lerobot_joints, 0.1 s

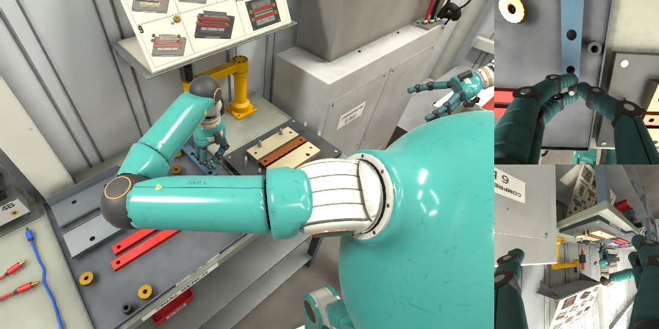R joints 13 58 27 119 110 -80 -138, 398 -284 151, 26 79 -56, -95 31 0, 126, tips 0 -75 146, 12 74 147, -12 74 147. L joints 46 79 -20 116 -98 97 -25, 424 356 68, 0 0 -100, 37 -93 0, 0, tips 0 8 144, 12 -8 146, -12 -5 146. Torso joints 415. Base. Camera -146 431 683, 64 -20 -74, -29 -96 0
{"right_j1.pos": 13.1, "right_j2.pos": 58.2, "right_j3.pos": 26.7, "right_j4.pos": 119.2, "right_j5.pos": 110.1, "right_j6.pos": -80.1, "right_j7.pos": -138.0, "right_grip.pos": 100, "right_thumb_x.pos": 0.0, "right_thumb_y.pos": -74.9, "right_thumb_z.pos": 145.6, "right_index_x.pos": 11.5, "right_index_y.pos": 73.7, "right_index_z.pos": 146.7, "right_middle_x.pos": -11.5, "right_middle_y.pos": 73.7, "right_middle_z.pos": 146.7, "left_j1.pos": 46.1, "left_j2.pos": 79.4, "left_j3.pos": -19.5, "left_j4.pos": 116.2, "left_j5.pos": -97.9, "left_j6.pos": 96.7, "left_j7.pos": -25.5, "left_grip.pos": 0, "left_thumb_x.pos": 0.0, "left_thumb_y.pos": 8.1, "left_thumb_z.pos": 144.3, "left_index_x.pos": 11.5, "left_index_y.pos": -7.8, "left_index_z.pos": 146.3, "left_middle_x.pos": -11.5, "left_middle_y.pos": -4.7, "left_middle_z.pos": 145.6, "t1.pos": 415.4, "forward.pos": 0.0, "left.pos": 0.0, "turn_left.pos": 0.0}

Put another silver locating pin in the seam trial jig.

{"right_j1.pos": 13.2, "right_j2.pos": 58.2, "right_j3.pos": 26.7, "right_j4.pos": 119.1, "right_j5.pos": 110.1, "right_j6.pos": -80.1, "right_j7.pos": -138.0, "right_grip.pos": 100, "right_thumb_x.pos": 0.0, "right_thumb_y.pos": -74.9, "right_thumb_z.pos": 145.6, "right_index_x.pos": 11.5, "right_index_y.pos": 73.6, "right_index_z.pos": 146.8, "right_middle_x.pos": -11.5, "right_middle_y.pos": 73.6, "right_middle_z.pos": 146.8, "left_j1.pos": 47.7, "left_j2.pos": 79.3, "left_j3.pos": -19.3, "left_j4.pos": 118.8, "left_j5.pos": -96.3, "left_j6.pos": 98.5, "left_j7.pos": -22.3, "left_grip.pos": 0, "left_thumb_x.pos": 0.0, "left_thumb_y.pos": 1.9, "left_thumb_z.pos": 141.5, "left_index_x.pos": 11.5, "left_index_y.pos": -1.0, "left_index_z.pos": 143.4, "left_middle_x.pos": -11.5, "left_middle_y.pos": -0.6, "left_middle_z.pos": 144.0, "t1.pos": 415.4, "forward.pos": 0.0, "left.pos": 0.0, "turn_left.pos": 0.0}
